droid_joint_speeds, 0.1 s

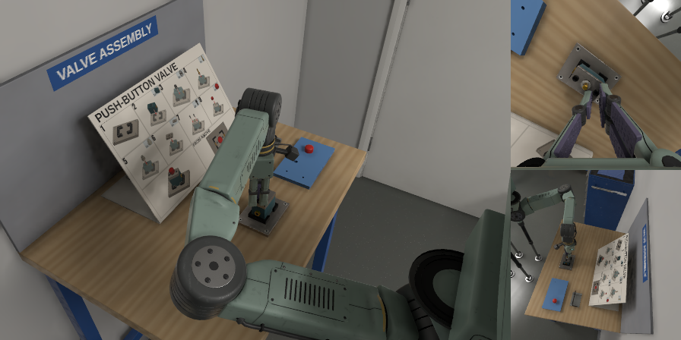R joints -31 105 77 109 71 97 65, 633 -194 943, 0 0 -100, -57 82 0, 11. Torso joints 615. Base. Camera 340 411 1628, 33 -67 -67, -88 -47 3

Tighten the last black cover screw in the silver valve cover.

[-0.09, 0.26, 0.15, 0.05, -0.19, -0.25, -2.10, 0.80, 0.000, 0.000, 0.000, 0.00]
